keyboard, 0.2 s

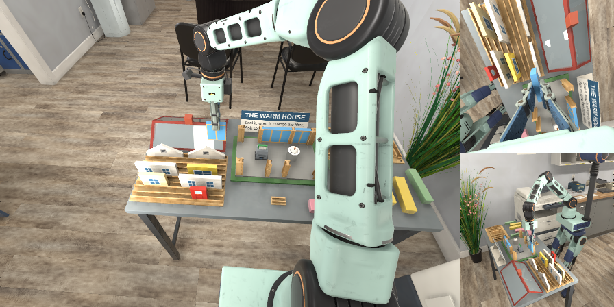R -48 519 551, 0 100 -1, 7 1 100, 13. Base. Camera 729, 0 78 63, 100 0 0

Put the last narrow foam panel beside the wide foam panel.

> d34 w25 x6
